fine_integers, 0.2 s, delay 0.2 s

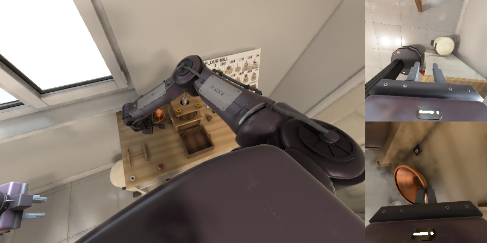R 573 -123 48, 42 -34 -84, -66 52 -54, 6. L 365 341 212, 1 0 -100, 98 -17 1, 35. Base. Head -33 56. Camera 116 -36 713, 47 -30 -83, -54 -84 0
57330,-12313,4755,-12167,25215,-7469,627,36470,34055,21151,24024,20176,65,3464,0,0,0,-5716,9772

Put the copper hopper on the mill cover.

57355,-12327,7837,-12155,25203,-7451,32,36459,34064,21154,24028,20181,74,3464,-5,-3,-3,-5710,9772
